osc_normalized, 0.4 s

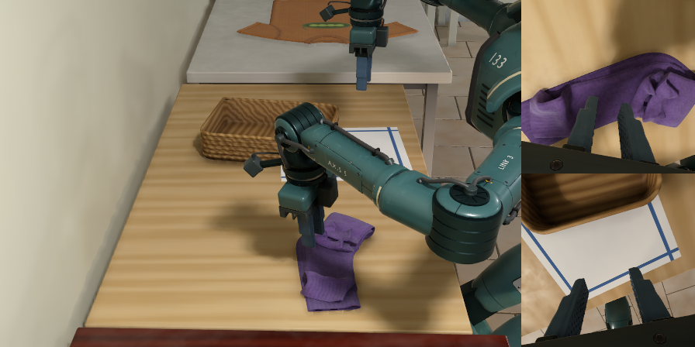R 383 -175 161, 0 0 -100, 0 -100 0, 46. L 383 313 69, -6 -21 -98, -23 -95 22, 23. Base. Camera 138 1476 758, 25 -86 -44, -96 -27 -2

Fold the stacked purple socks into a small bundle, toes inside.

[0.000, 0.000, 0.000, 0.000, 0.000, 0.000, 0.16, -0.093, 0.168, 0.021, 0.124, -0.010, 0.304, 0.38, 0.000, 0.000, 0.000]
